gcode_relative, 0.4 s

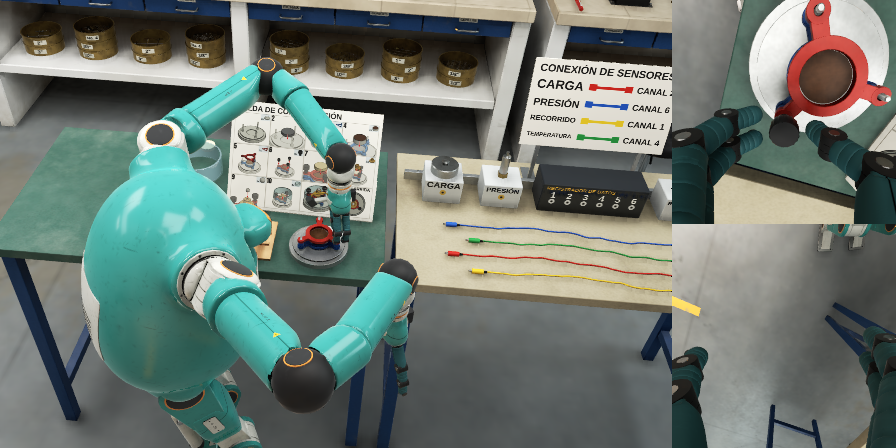R 297 -383 162, 0 0 -100, 0 100 0, 126, tips 0 -75 146, 12 74 147, -12 74 147. L 405 74 87, 0 0 -100, 20 98 0, 36, tips 0 27 146, 12 -26 147, -12 -26 146. Base. Camera -185 -1083 1260, 34 67 -66, 91 -42 4

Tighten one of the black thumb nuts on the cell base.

T2 G91 G1 X1.9 Y1.4 Z1.5 A0.0 B0.0 C0.0 S25.1
T2 M100 (thumb) 0.0 -6.1 0.0
T2 M100 (index) 0.0 5.4 0.0
T2 M100 (middle) 0.0 5.2 -0.2
